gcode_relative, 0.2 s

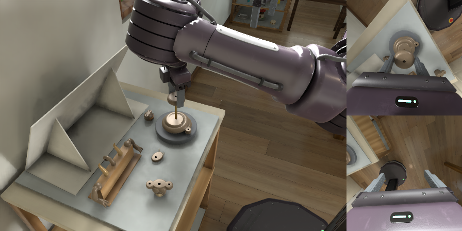R 446 -252 286, 0 0 -100, 0 -100 0, 110. L 495 144 155, 0 0 -100, -90 44 0, 56. Base. Camera 49 647 731, 48 -53 -70, -75 -67 -1

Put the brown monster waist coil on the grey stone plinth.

T2 G91 G1 X0.4 Y0.5 Z-2.1 A0.0 B0.0 C0.0 S48.0
